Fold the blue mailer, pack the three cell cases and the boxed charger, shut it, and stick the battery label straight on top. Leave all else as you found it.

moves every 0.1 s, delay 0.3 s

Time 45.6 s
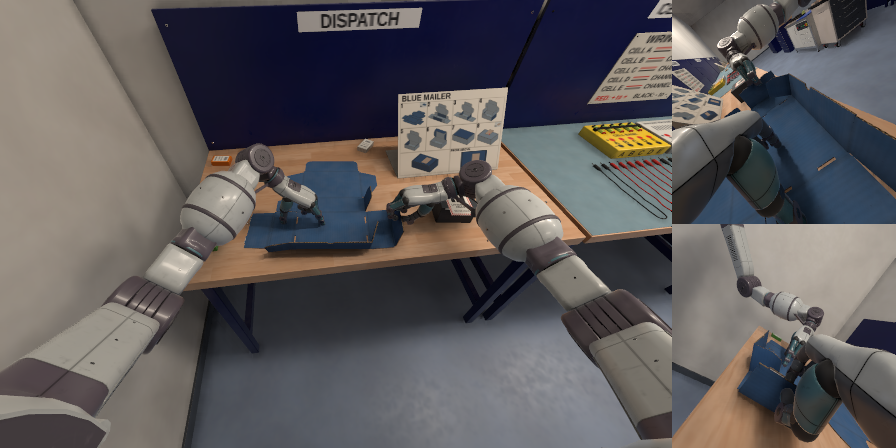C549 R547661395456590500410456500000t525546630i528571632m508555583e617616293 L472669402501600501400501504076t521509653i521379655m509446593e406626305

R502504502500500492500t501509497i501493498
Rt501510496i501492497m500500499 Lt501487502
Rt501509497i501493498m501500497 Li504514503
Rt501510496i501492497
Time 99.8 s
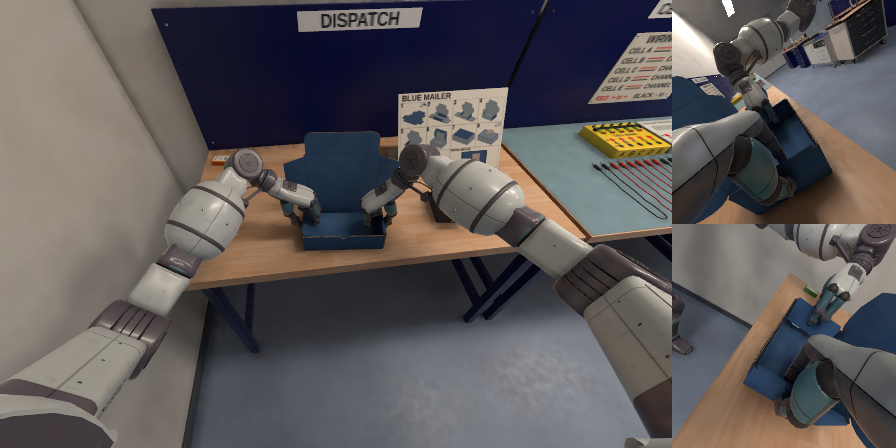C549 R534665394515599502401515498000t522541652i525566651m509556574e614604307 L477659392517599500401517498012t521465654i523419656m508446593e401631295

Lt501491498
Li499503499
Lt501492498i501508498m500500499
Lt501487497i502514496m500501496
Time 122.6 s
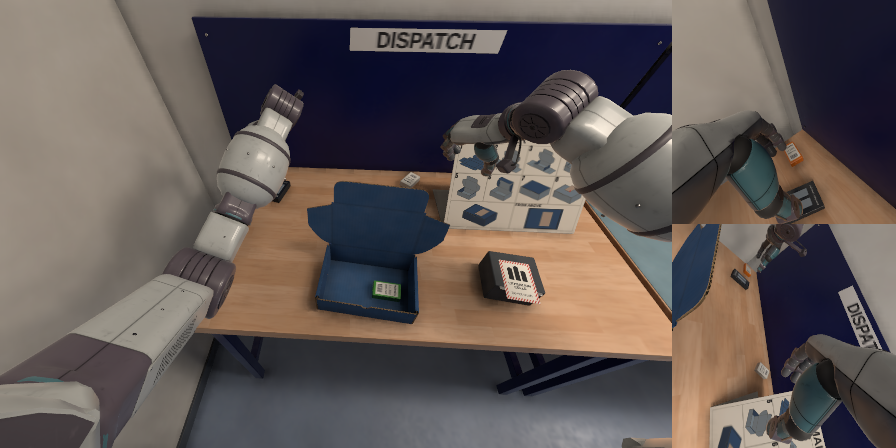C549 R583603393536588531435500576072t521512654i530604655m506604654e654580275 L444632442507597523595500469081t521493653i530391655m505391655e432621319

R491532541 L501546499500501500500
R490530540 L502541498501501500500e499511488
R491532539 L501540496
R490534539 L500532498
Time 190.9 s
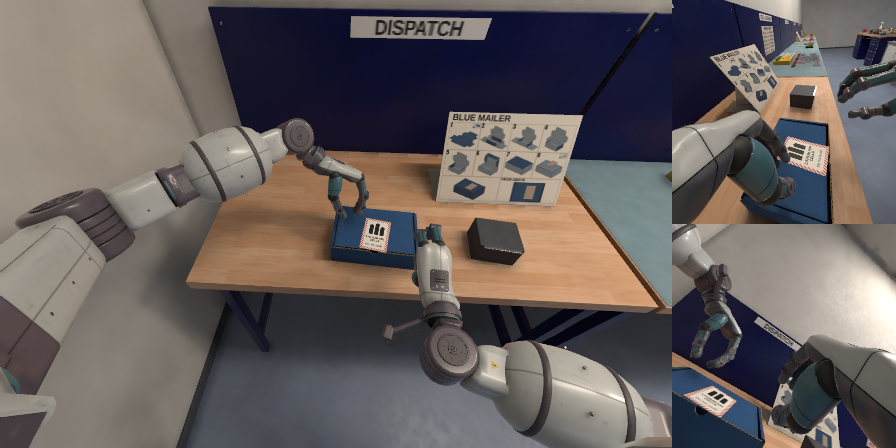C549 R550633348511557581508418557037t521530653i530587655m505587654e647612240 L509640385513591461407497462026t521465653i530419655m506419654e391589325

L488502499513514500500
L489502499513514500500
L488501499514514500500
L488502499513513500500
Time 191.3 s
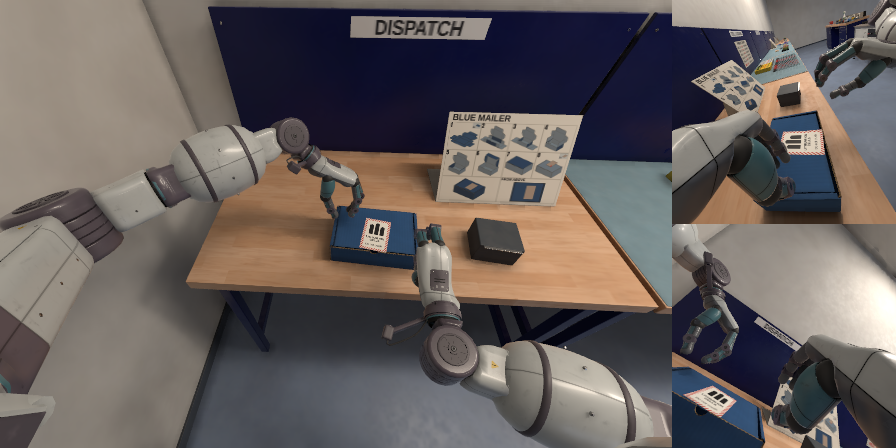C549 R550633348511557581508418557037t521530653i530587655m505587654e647612240 L503641386507598481401504484026t521465653i530419655m506419654e387587323

L492501499508509500500
hold
hold
hold
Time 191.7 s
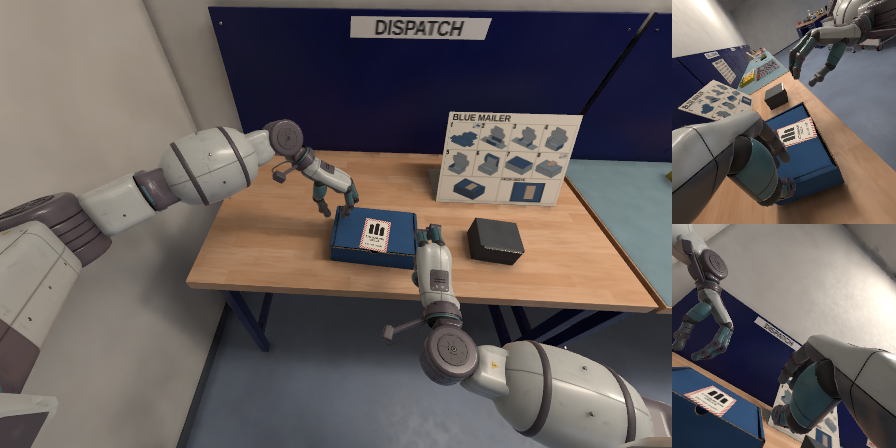C549 R550633348511557581508418557037t521530653i530587655m505587654e647612240 L498641386505600499400505504026t521465653i530419655m506419654e383587321

hold
hold
Lt518493500i501484501m500494502
Lt548472491i503454497m500477506
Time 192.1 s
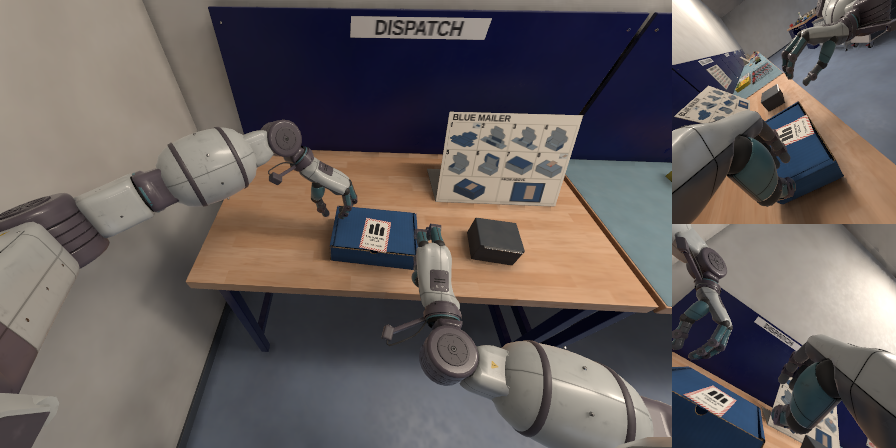C549 R550633348511557581508418557037t521530653i530587655m505587654e647612240 L498641386505600499400505506026t521465653i530419655m506419654e383587321

Lt561449472i505429484m500433500
Lt546433453i507424466m500406476
Lt506431446i504455475m501427472
Lt491455462i502480484m501463477
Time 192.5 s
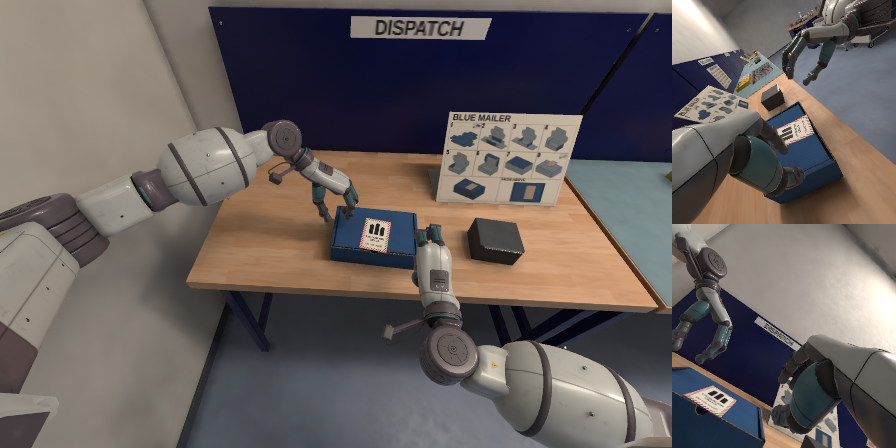C549 R550633348511557581508418557037t521530653i530587655m505587654e647613240 L498641386505600499400505506038t567441646i532375653m506391661e383587321

Lt484476481i501491490m501487489
Lt490493496i501493492m500491491
L500502500501500500500t494498501
L502510499504500500500t499500501
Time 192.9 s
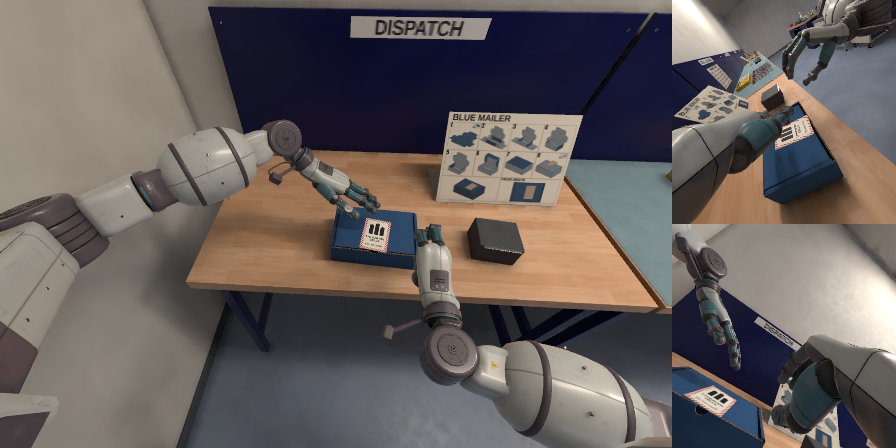C549 R550633348511557581508418557037t521530653i530587655m505587654e647613240 L498641386505600499400505506032t578374592i537328625m506317633e383587321

L503520498508500500500t499500500
L504526497510499499500e494509491
L504525498511499499500t499499500
L504524498511500499500
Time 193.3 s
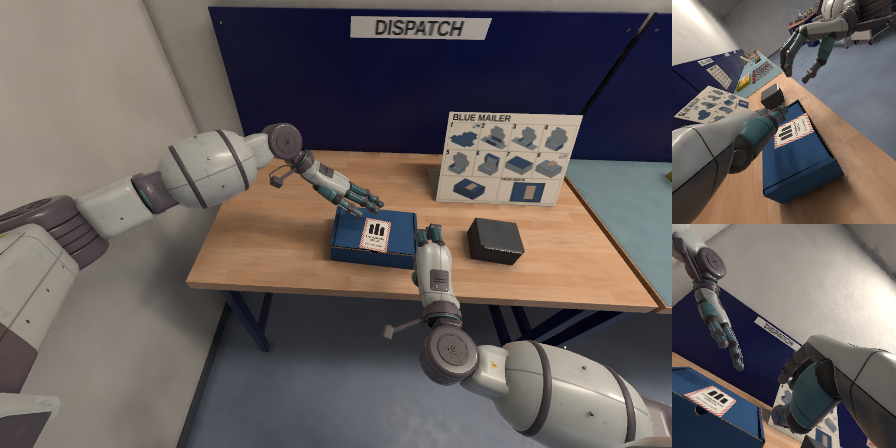C549 R550633348511557581508418557037t521530653i530587655m505587654e647612240 L499644386505600503400505506035t573373592i537323619m506311626e383588320

L505524497511500499500
L503515498
hold
L500499501501500500500
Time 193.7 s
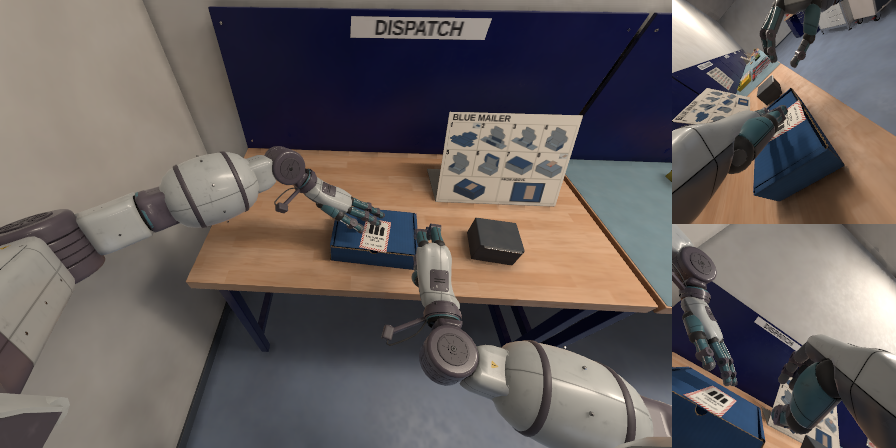C549 R550633348511557581508418557037t521530653i530587655m505587654e647612240 L500656386506598519400505506035t573372592i537323619m506311626e381593315

hold
hold
hold
hold
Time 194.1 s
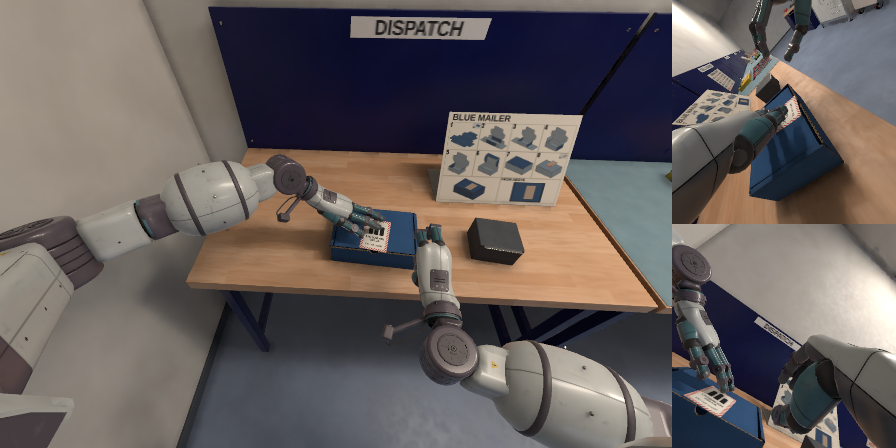C549 R550633348511557581508418557037t521530653i530587655m505587654e647613240 L501657386506597522400505505035t573372592i537323619m506311626e380594315

L500503500
L500507500
L500509499
L500506500
L500504500
hold
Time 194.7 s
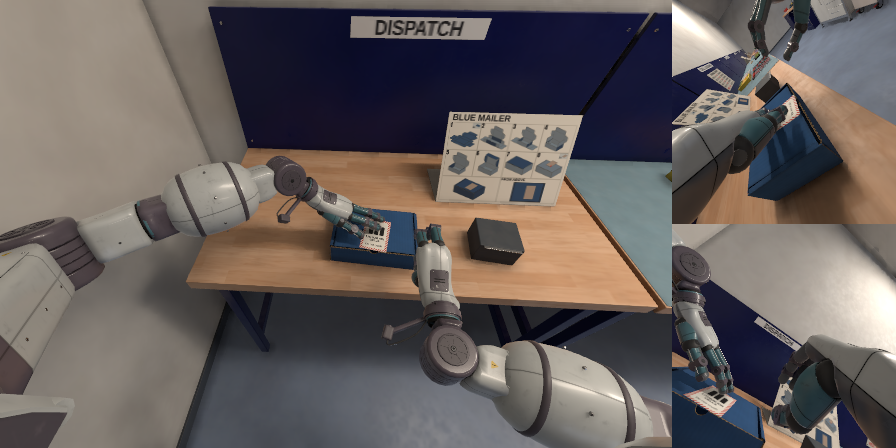C549 R550633348511557581508418557037t521530653i530587655m505587654e647613240 L501659386506597522400505505035t573372592i537323619m506311626e380595314

L500502500500499500500i500500501
L500502501500498500500
L499501503500497500500
L499501504500496501500i501500500
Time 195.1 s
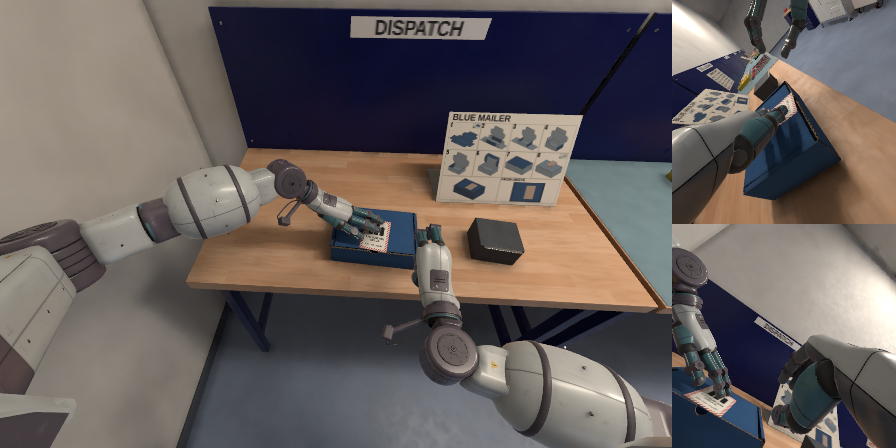C549 R550633348511557581508418557037t521530653i530587655m505587654e647613240 L501660386506597522400505505035t573372592i537323619m506310626e381596314

L499501504500495501500i500501501
L499501503500496501500
L499501503500496501500
L499500504501496501500i499501501
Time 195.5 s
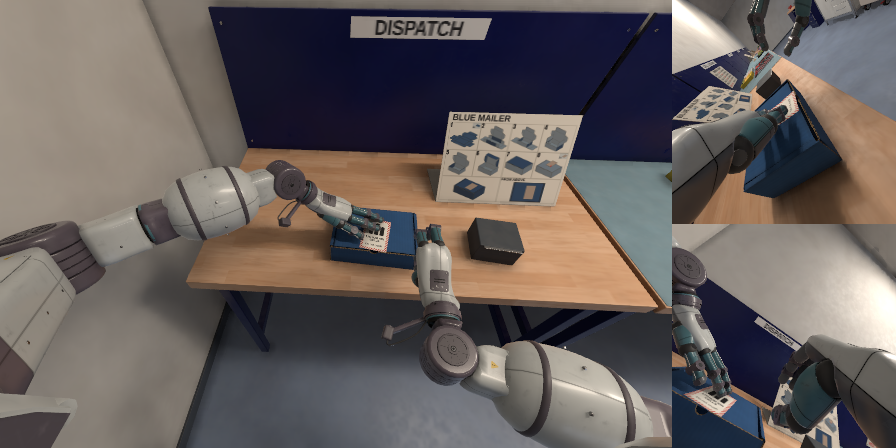C549 R550633348511557581508418557037t521530653i530587655m505587654e647613241 L501660387505597522400505501036t573372592i538322618m506310625e380596314

L499501503500496501500
Lm500501502
Li499502502
hold
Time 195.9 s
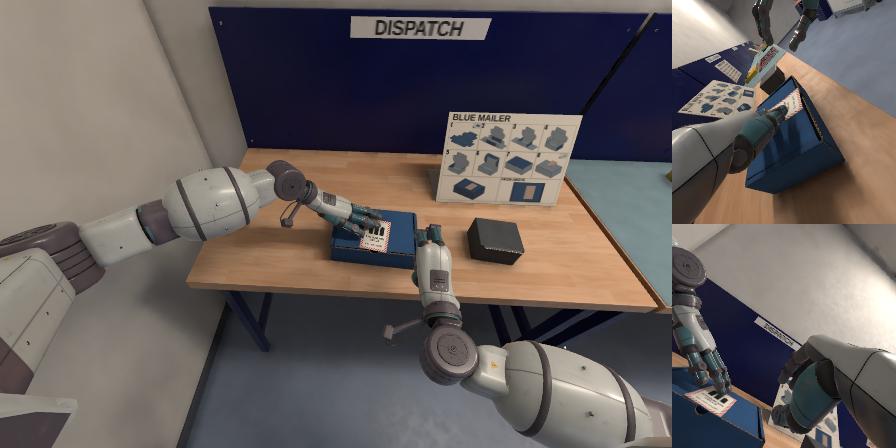C549 R550633348511557581508418557037t521530653i530587655m505587654e647613241 L500660388504597523400506496036t573372592i538322618m506310625e380596313

hold
R484509507497500500500 L496497504500503501500i500502502m500502502
R469518514493500501500 L491493508500506501500
R461522518491500501500e465534523 L481492513500511501500m500501500
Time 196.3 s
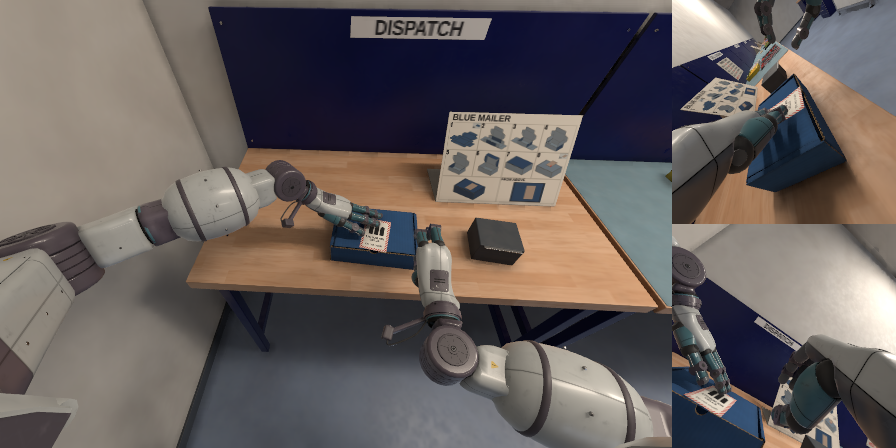C549 R550633348511557581508418557037t521530653i530587655m505587654e647613241 L500660388504597522400506494036t573372592i537322619m507310626e380596313

R463520518492500501500e467529524 L472494514500514501500i500499500m500499498
R467517516493500501500e471523521 L468500514500516500500i500499499
R473514514495500501500e475518518 L471506512499514500500
R479509515496499500500e479513516 L481506509499510500500
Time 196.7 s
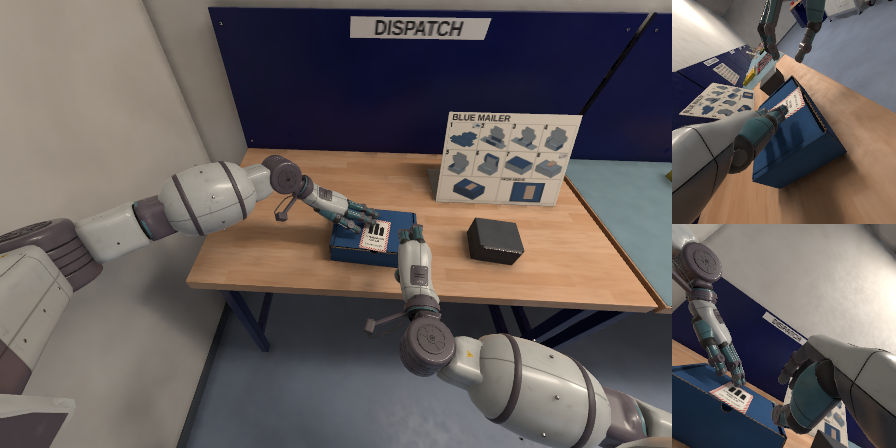C549 R538640353511565576509424564037t521530653i530587655m505587654e635625248 L495658391506597522400505506034t573372592i537324620m506312627e379593314

R483509514497499500500e483511513 L492508504499505501500
R490505509 L498506501
Lm500500501
R500500500500500501500
